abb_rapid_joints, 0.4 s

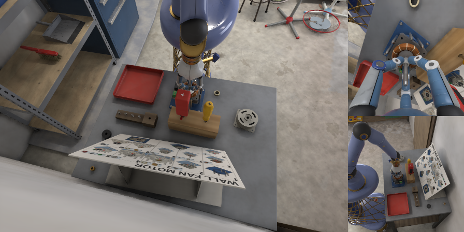R joints -12 26 1 130 -3 24 12, 395 78 107, 0 -1 -100, 100 8 0, 10, tips 0 -13 147, 12 6 146, -11 6 147. Torso joints 594. Base. Camera 800 142 688, -41 -14 -90, -23 97 -5
MoveAbsJ [-12.3,26.3,1.4,130.0,-3.2,24.1,12.1], vmax, fine, tool0;
g_MoveTo 9.7;
Set_thumb [0.0,-12.8,146.6];
Set_index [11.8,6.3,146.4];
Set_middle [-10.9,5.6,146.9];
Set_torso [594.0];
Set_base [0.0,0.0,0.0];

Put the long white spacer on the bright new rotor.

MoveAbsJ [-12.4,26.8,1.3,130.0,-3.2,23.4,12.2], vmax, fine, tool0;
g_MoveTo 0.0;
Set_thumb [0.0,-8.7,144.5];
Set_index [7.1,3.3,144.0];
Set_middle [-6.5,1.9,144.5];
Set_base [-0.1,0.0,0.0];
